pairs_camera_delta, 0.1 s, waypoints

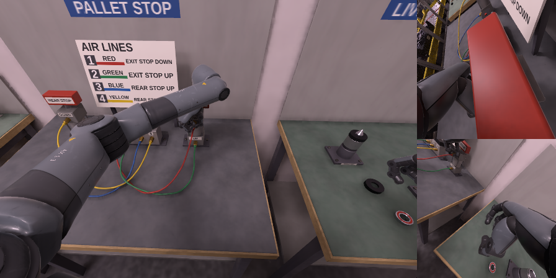R 427 109 391, -1 72 70, -21 -68 70, 15, tips 17 24 108, 26 68 109, 6 44 75, -13 40 67. L -58 -41 742, 27 64 72, 93 -38 -1, 1, tips 16 -33 107, 25 -57 109, 6 -45 64, -14 -43 57. Base. Head 14 44. Camera 620, 0 -72 -69

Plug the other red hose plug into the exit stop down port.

R: position x=+1 y=+0 z=+0 rotation rx=+0.0 ry=+0.2 rz=+0.2 grip=+1 thumb thumb_x=+0 thumb_y=+0 thumb_z=+0 index index_x=+1 index_y=-1 index_z=+0 middle middle_x=+0 middle_y=+0 middle_z=+0 ring ring_x=+0 ring_y=+0 ring_z=+0 | L: position x=+0 y=-4 z=+1 rotation rx=+0.9 ry=-0.2 rz=-0.2 grip=-1 thumb thumb_x=+5 thumb_y=-14 thumb_z=-6 index index_x=-1 index_y=+15 index_z=-9 middle middle_x=+0 middle_y=+0 middle_z=+0 ring ring_x=+0 ring_y=+1 ring_z=+0 | base forward=+0 left=+0 turn_left=-0.1 | head pan=-0.1 tilt=+0.0
